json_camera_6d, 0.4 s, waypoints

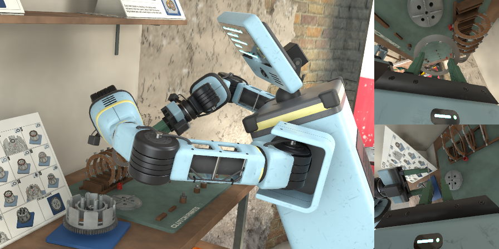R -112 39 1471, -81 59 -7, 26 46 85, 21. L -170 73 1427, 19 64 75, -57 -55 61, 58. Base. Camera 602, 9 -97 -24
{"right": {"position": [-0.112, 0.039, 1.471], "rotation": [-0.527, -0.665, 0.530, 0.263, 0.465, 0.845], "gripper": 0.021}, "left": {"position": [-0.170, 0.073, 1.427], "rotation": [-0.798, 0.541, -0.266, -0.574, -0.545, 0.611], "gripper": 0.058}, "base": [0.000, 0.000, 0.000]}

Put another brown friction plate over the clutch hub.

{"right": {"position": [-0.145, 0.058, 1.482], "rotation": [-0.532, -0.762, 0.369, 0.337, 0.209, 0.918], "gripper": 0.021}, "left": {"position": [-0.188, 0.091, 1.384], "rotation": [-0.703, 0.507, -0.498, -0.707, -0.431, 0.561], "gripper": 0.063}, "base": [0.000, 0.000, 0.000]}
